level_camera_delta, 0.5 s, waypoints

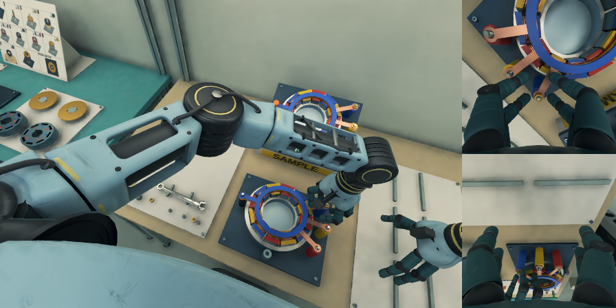R 378 544 97, -24 97 10, -38 0 -92, 112, tips 19 -66 132, 19 66 131, -19 66 131, -19 -66 131. L 243 557 200, -8 100 -4, -53 0 85, 26, tips 18 21 131, 19 -21 131, -19 -21 131, -19 21 131. Base. Camera 1531, 0 83 55, 100 0 0

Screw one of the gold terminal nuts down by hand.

R500500499500500499500t500500500i500500500m500500500r500499500 L503501496500465500499t500500499i500500500m500500500r500500500 B500500500
